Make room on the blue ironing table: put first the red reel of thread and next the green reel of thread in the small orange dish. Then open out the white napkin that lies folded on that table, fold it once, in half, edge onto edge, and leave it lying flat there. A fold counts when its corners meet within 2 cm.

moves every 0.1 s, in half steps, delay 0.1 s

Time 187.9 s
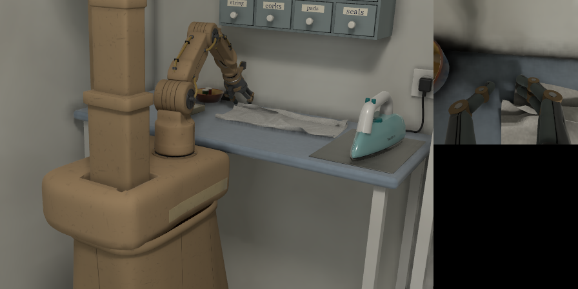C518 R528617737527575560591500458030t500477622i510522623m490522623e496553657

R494464489
R486478477m500501500
R483494468
R487508475
R495518490
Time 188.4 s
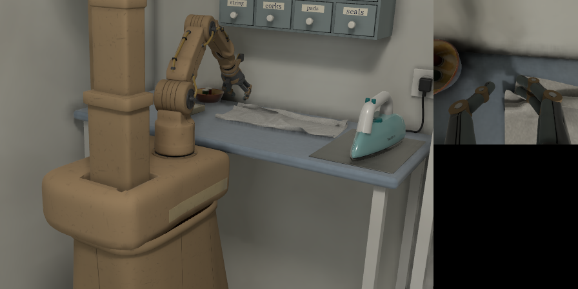C518 R525611733527575560591500458030t500477622i510522623m490522623e493547652

R503522503
R509520511
R512518513
R509518511
R506514508
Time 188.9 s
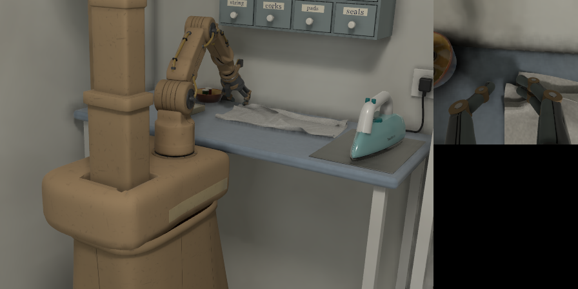C518 R525616733527575560591500458030t500477622i510522623m490522623e494549654

R506508505
R506504505
R507500507
R510500509
R512500513
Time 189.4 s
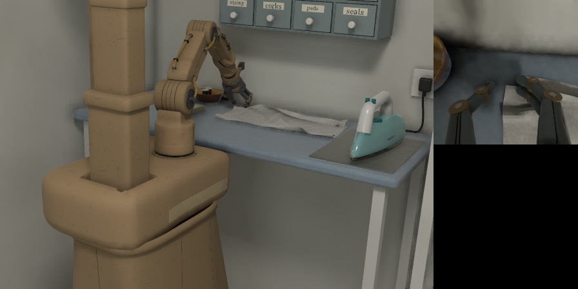C518 R527618735527575560591500458030t500477622i510522623m490522623e495552656

R512500513
R510500509
Rm500500501
hold
hold
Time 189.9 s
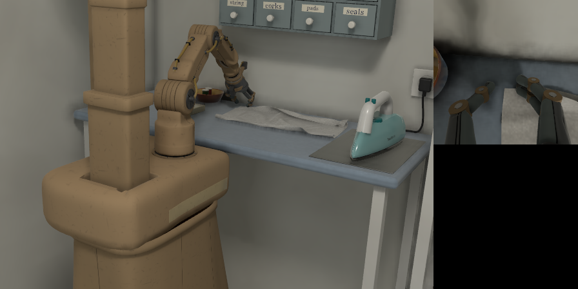C518 R529618738527575560591500458030t500477622i510522623m490522623e496555658

R503494497500494500500
R505488491500490500500
R515490484500496500500
R526494477500504500500
R537496474500510500500
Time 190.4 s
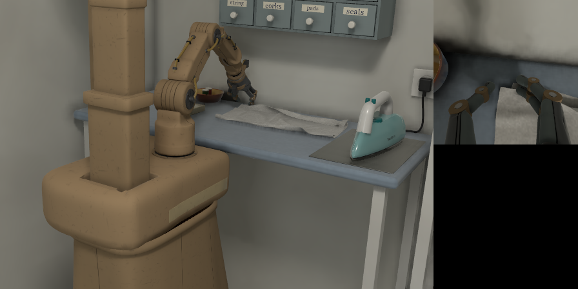C518 R531616736526575561592500461030t500477622i510522623m490522624e497553656

R542496473500512500500
R545496473500512500500
R545496473500510500500
R545494473500510500500
R547490475500512500500
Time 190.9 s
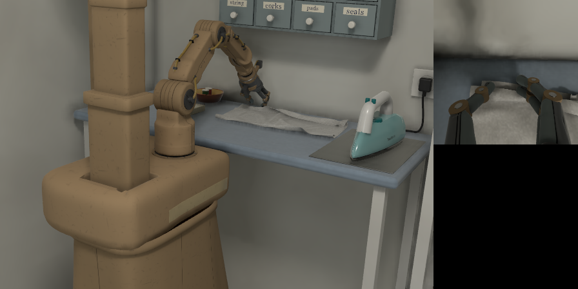C518 R542615729531575558588500452030t500477622i510522623m490522624e501551653

R545488476500512500500
R544488475500512500500
R547492475500512500500
R545496476500512500500
R542500476500510500500
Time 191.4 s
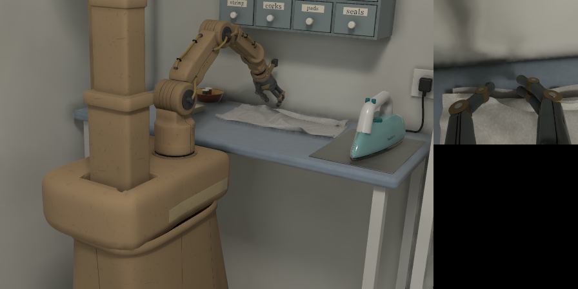C518 R554612722537575554582501443030t500477622i510522623m490522624e505551650

R537504479500508500500
R523504489499506499500
hold
R501500499
hold
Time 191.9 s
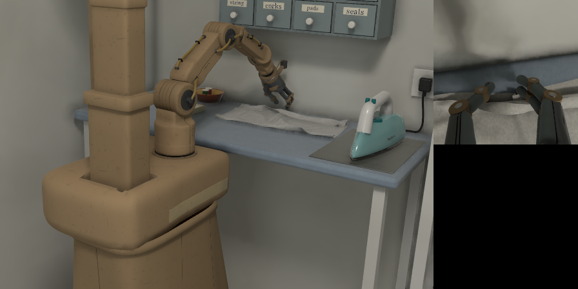C518 R560613719540576552579500439030t500477622i510522623m490522624e507552649

R504498496
R513490482
R525480463
R539478447497498495500
R551484436492496491500
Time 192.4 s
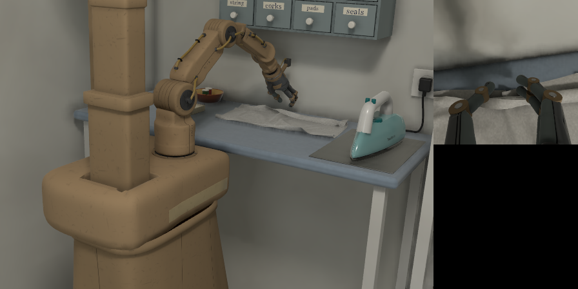C518 R564610713541575552579499439030t500477622i510522623m490522624e508550647

R557490433489496485500
R560496433486496482500
R560500433485496481500
R561500434485496481500
R560500436485494481500
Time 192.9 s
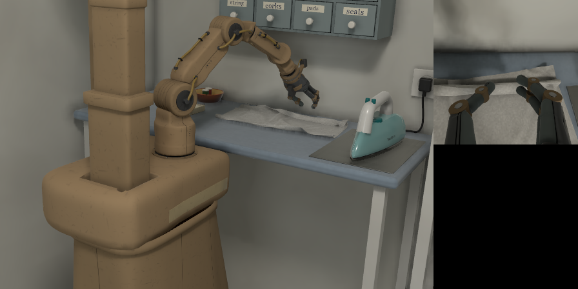C518 R579608695550574545580481444030t500477622i510522623m490522624e512547639

R560500436483494483500
R558500434485496484500
R556502437486498485500
R542512452488498487500
R528524469492498491500
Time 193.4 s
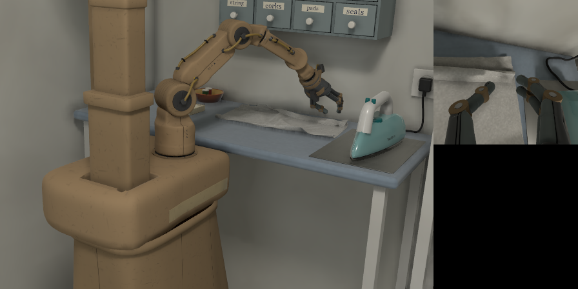C518 R595608678559571538579462451030t500477622i510522623m490522624e517549633

R515532484496500496500
R505530494
R501520499
hold
hold
